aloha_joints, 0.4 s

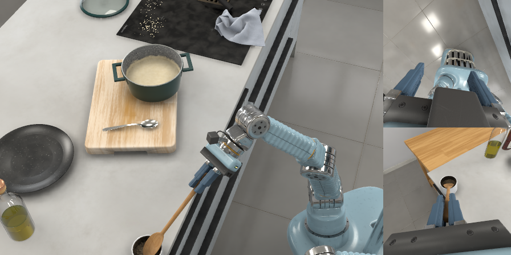R joints 117 -37 76 40 55 81 153, 575 -146 1121, 80 20 -56, 27 -96 5, 12. L joints -29 13 -6 59 -19 115 16, 425 203 961, 0 0 -100, 0 -100 0, 94. Torso joints 255. Camera 878 579 2284, -24 -60 -76, -92 40 -2
[-0.512, 0.220, -0.107, 1.032, -0.330, 2.011, 0.283, 1.00, 2.044, -0.654, 1.326, 0.697, 0.953, 1.414, 2.678, 0.13, 0.255]

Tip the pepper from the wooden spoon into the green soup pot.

[-0.512, 0.220, -0.107, 1.032, -0.330, 2.012, 0.282, 1.00, 2.088, -0.680, 1.358, 0.699, 0.971, 1.390, 2.671, 0.00, 0.255]
